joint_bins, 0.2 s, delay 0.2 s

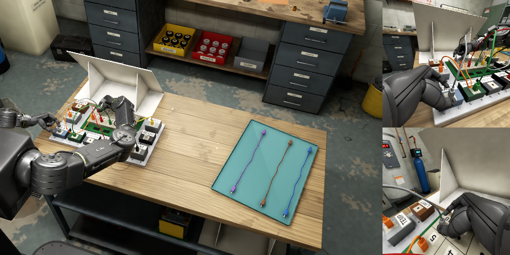R joints 59 19 -70 50 114 -37 -7, 643 -9 63, -22 68 -69, 94 34 3, 14, tips 13 21 104, 13 58 106, 5 37 62, -8 35 55, -18 33 50. L joints 50 61 -87 116 9 -20 115, 462 109 62, 2 -73 -69, -100 0 -3, 14, tips 13 -21 105, 13 -58 105, 5 -37 62, -8 -34 55, -18 -32 50. Torso joints 794. Base. Camera -340 -719 1214, 65 17 -74, 30 -95 5

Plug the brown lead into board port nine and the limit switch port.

141 143 114 156 112 135 165 44 128 128 128 128 128 128 128 128 128 128 128 128 128 128 128 154 137 115 139 156 121 111 43 128 128 128 128 128 128 128 128 128 128 128 128 128 128 128 128 128 128 128
